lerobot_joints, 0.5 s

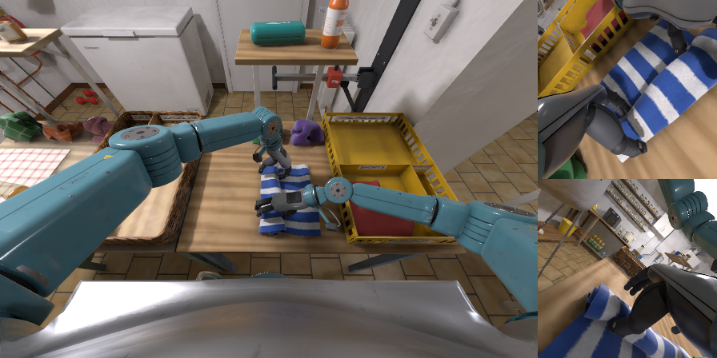R joints 47 41 -81 104 101 -27 -61, 341 -6 38, 0 41 -91, 0 91 41, 64, tips 15 7 124, 21 86 126, 4 86 126. L joints 75 1 -91 54 82 -66 -37, 500 -8 37, 0 40 -92, 0 92 40, 64, tips 15 -7 125, 21 -87 125, 4 -87 126. Torso joints 338. Base. Head 0 57. Camera 127 0 580, 54 0 -84, 0 -100 0
{"right_j1.pos": 47.4, "right_j2.pos": 40.6, "right_j3.pos": -81.0, "right_j4.pos": 103.8, "right_j5.pos": 101.1, "right_j6.pos": -27.3, "right_j7.pos": -61.4, "right_grip.pos": 67, "right_thumb_x.pos": 14.8, "right_thumb_y.pos": 7.2, "right_thumb_z.pos": 124.3, "right_index_x.pos": 21.3, "right_index_y.pos": 86.1, "right_index_z.pos": 125.5, "right_middle_x.pos": 3.8, "right_middle_y.pos": 86.1, "right_middle_z.pos": 125.7, "left_j1.pos": 75.0, "left_j2.pos": 0.8, "left_j3.pos": -91.2, "left_j4.pos": 54.1, "left_j5.pos": 81.7, "left_j6.pos": -65.7, "left_j7.pos": -37.1, "left_grip.pos": 67, "left_thumb_x.pos": 15.0, "left_thumb_y.pos": -7.2, "left_thumb_z.pos": 124.6, "left_index_x.pos": 21.4, "left_index_y.pos": -86.6, "left_index_z.pos": 125.4, "left_middle_x.pos": 3.8, "left_middle_y.pos": -86.7, "left_middle_z.pos": 125.5, "t1.pos": 337.9, "forward.pos": 0.0, "left.pos": 0.0, "turn_left.pos": 0.0, "pan.pos": 0.0, "tilt.pos": 57.3}

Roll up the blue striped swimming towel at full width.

{"right_j1.pos": 44.0, "right_j2.pos": 41.3, "right_j3.pos": -77.5, "right_j4.pos": 102.7, "right_j5.pos": 106.8, "right_j6.pos": -28.6, "right_j7.pos": -69.2, "right_grip.pos": 55, "right_thumb_x.pos": 14.8, "right_thumb_y.pos": 14.2, "right_thumb_z.pos": 124.3, "right_index_x.pos": 21.3, "right_index_y.pos": 80.1, "right_index_z.pos": 125.5, "right_middle_x.pos": 3.8, "right_middle_y.pos": 79.6, "right_middle_z.pos": 125.7, "left_j1.pos": 75.2, "left_j2.pos": -1.7, "left_j3.pos": -91.7, "left_j4.pos": 51.3, "left_j5.pos": 81.3, "left_j6.pos": -66.8, "left_j7.pos": -37.1, "left_grip.pos": 58, "left_thumb_x.pos": 15.0, "left_thumb_y.pos": -11.7, "left_thumb_z.pos": 124.6, "left_index_x.pos": 21.4, "left_index_y.pos": -82.6, "left_index_z.pos": 125.4, "left_middle_x.pos": 3.8, "left_middle_y.pos": -83.1, "left_middle_z.pos": 125.5, "t1.pos": 337.9, "forward.pos": 0.0, "left.pos": -0.1, "turn_left.pos": 0.0, "pan.pos": 0.1, "tilt.pos": 57.3}
